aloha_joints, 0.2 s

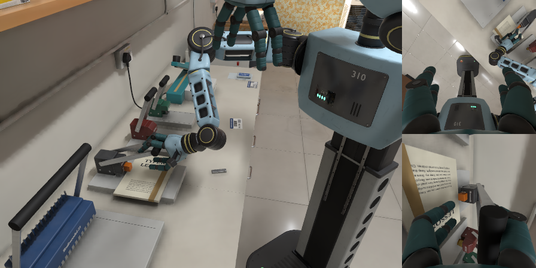R joints 96 39 -131 109 -152 93 -46, 546 -315 115, 63 -64 -44, 31 -31 90, 48, tips 19 -32 131, 19 32 132, -19 32 131, -19 -32 131. L joints 138 -8 -104 37 -44 115 -40, 445 -19 513, 0 0 -100, 0 -100 0, 112, tips 19 66 131, 19 -66 131, -19 -66 131, -19 66 131. Torso joints 754. Camera 804 395 690, -45 -70 -56, -84 54 0
[2.405, -0.139, -1.813, 0.646, -0.770, 2.014, -0.704, 1.00, 0.019, 0.066, 0.131, 0.019, -0.066, 0.131, -0.019, -0.066, 0.131, -0.019, 0.066, 0.131, 1.680, 0.681, -2.290, 1.897, -2.657, 1.620, -0.810, 0.43, 0.019, -0.032, 0.131, 0.019, 0.032, 0.132, -0.019, 0.032, 0.131, -0.019, -0.032, 0.131, 0.754]

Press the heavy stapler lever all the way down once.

[2.404, -0.140, -1.813, 0.643, -0.770, 2.015, -0.705, 1.00, 0.019, 0.066, 0.131, 0.019, -0.066, 0.131, -0.019, -0.066, 0.131, -0.019, 0.066, 0.131, 1.575, 0.589, -2.336, 1.821, -2.758, 1.690, -0.700, 0.42, 0.019, -0.032, 0.131, 0.019, 0.032, 0.132, -0.019, 0.030, 0.131, -0.019, -0.032, 0.131, 0.754]
